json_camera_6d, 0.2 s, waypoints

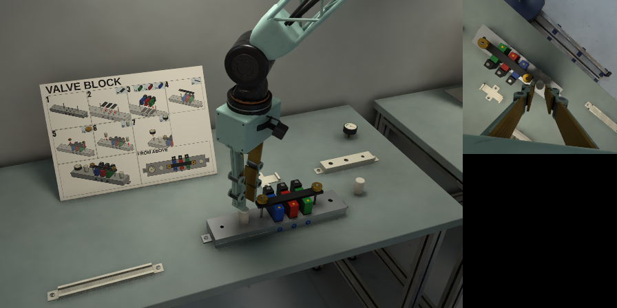R 31 94 1091, -2 81 58, -63 44 -64, 29. Camera 823, 1 -81 -58
{"arm": {"position": [0.031, 0.094, 1.091], "rotation": [0.780, 0.378, -0.499, -0.626, 0.444, -0.641], "gripper": 0.029}}

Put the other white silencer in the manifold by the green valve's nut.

{"arm": {"position": [0.039, 0.061, 1.073], "rotation": [0.810, 0.384, -0.443, -0.583, 0.453, -0.674], "gripper": 0.045}}
